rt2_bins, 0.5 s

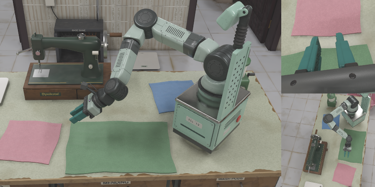R 400 405 931, 55 55 -63, 71 -70 0, 30. Camera -509 1120 1951, 49 -62 -61, -76 -65 5

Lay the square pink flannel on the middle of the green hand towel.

0 141 160 99 130 125 103 175
